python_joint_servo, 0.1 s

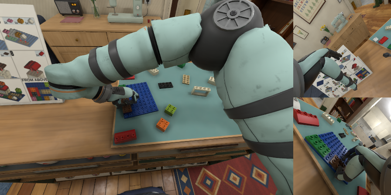R joints 135 18 -101 86 -128 139 -71, 487 8 19, 2 -12 -99, 23 -97 12, 11, tips 14 23 90, 15 57 91, 5 37 62. L joints 131 84 -55 96 145 -135 94, 503 278 332, 0 0 -100, -100 0 0, 81, tips 13 10 103, 18 -89 104, 3 -90 105. Torso joints 105. Base. Head -9 32. Camera 251 -11 345, 63 -13 -77, -14 -99 5
right.servo_j([2.350, 0.319, -1.757, 1.495, -2.226, 2.432, -1.234])
right.gripper.move(0.011)
right.move_thumb(0.014, 0.023, 0.090)
right.move_index(0.015, 0.057, 0.091)
right.move_middle(0.005, 0.037, 0.062)
left.servo_j([2.294, 1.466, -0.960, 1.668, 2.533, -2.364, 1.640])
left.gripper.move(0.081)
left.move_thumb(0.013, 0.010, 0.103)
left.move_index(0.018, -0.089, 0.104)
left.move_middle(0.003, -0.090, 0.105)
torso.move(0.105)
base.move(0.000, 0.000, 0.000)
head.move(-0.149, 0.551)

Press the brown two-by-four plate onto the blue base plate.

right.servo_j([2.347, 0.319, -1.758, 1.497, -2.229, 2.431, -1.230])
right.gripper.move(0.012)
right.move_thumb(0.014, 0.022, 0.090)
left.servo_j([2.294, 1.465, -0.960, 1.666, 2.533, -2.365, 1.640])
